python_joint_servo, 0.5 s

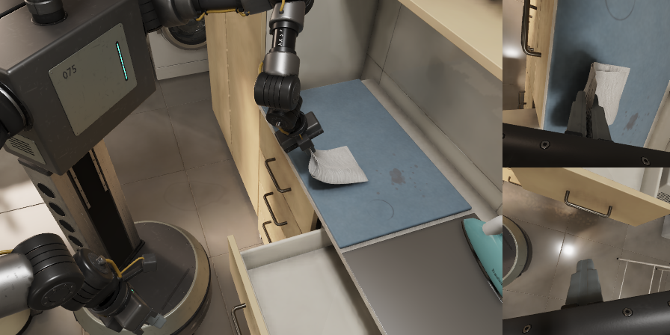R joints 101 63 -115 131 -52 -19 -104, 461 -312 941, 36 24 -90, 91 -30 28, 0. L joints 106 15 -129 104 -77 -9 131, 551 268 937, 24 41 -88, 65 60 46, 3. Torso joints 754. Camera 764 -510 1715, -31 61 -73, 89 45 0
right.servo_j([1.766, 1.099, -2.013, 2.280, -0.916, -0.331, -1.814])
right.gripper.move(0.000)
left.servo_j([1.855, 0.263, -2.245, 1.823, -1.338, -0.158, 2.295])
left.gripper.move(0.003)
torso.move(0.754)

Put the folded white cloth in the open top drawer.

right.servo_j([1.762, 1.100, -2.014, 2.278, -0.912, -0.333, -1.818])
right.gripper.move(0.001)
left.servo_j([2.061, 0.403, -2.132, 1.812, -1.306, 0.078, 1.962])
left.gripper.move(0.000)
torso.move(0.755)
